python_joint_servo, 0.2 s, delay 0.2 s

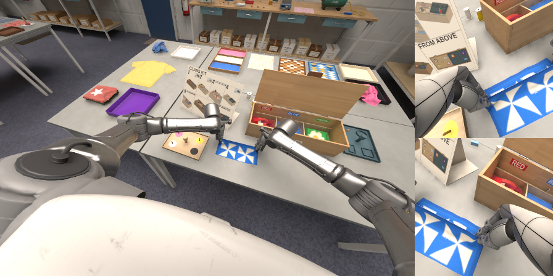R joints 43 35 -63 92 46 -66 66, 620 -105 51, -38 19 -90, 92 4 -38, 0, tips 18 45 135, 28 53 135, 7 54 137, -12 51 132. L joints 43 37 -64 95 44 -67 72, 610 114 49, -37 -21 -90, -92 -3 38, 0, tips 17 -43 135, 18 -54 135, 6 -49 134, -11 -52 132. Torso joints 856. Base. Head 20 54. Camera 125 25 744, 54 20 -82, 34 -94 0
right.servo_j([0.757, 0.614, -1.103, 1.604, 0.809, -1.159, 1.150])
right.gripper.move(0.000)
right.move_thumb(0.018, 0.045, 0.135)
right.move_index(0.028, 0.053, 0.135)
right.move_middle(0.007, 0.054, 0.137)
right.move_ring(-0.012, 0.051, 0.132)
left.servo_j([0.743, 0.646, -1.124, 1.652, 0.775, -1.169, 1.259])
left.gripper.move(0.000)
left.move_thumb(0.017, -0.043, 0.135)
left.move_index(0.018, -0.054, 0.135)
left.move_middle(0.006, -0.049, 0.134)
left.move_ring(-0.011, -0.052, 0.132)
torso.move(0.856)
base.move(0.000, 0.000, 0.000)
head.move(0.351, 0.951)

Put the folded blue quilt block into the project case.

right.servo_j([0.789, 0.561, -1.125, 1.475, 0.857, -1.147, 1.089])
right.move_thumb(0.021, 0.070, 0.124)
right.move_index(0.022, 0.040, 0.130)
right.move_middle(0.006, 0.044, 0.132)
left.servo_j([0.785, 0.602, -1.159, 1.529, 0.840, -1.145, 1.202])
left.move_thumb(0.020, -0.070, 0.124)
left.move_index(0.021, -0.039, 0.129)
left.move_middle(0.006, -0.045, 0.132)
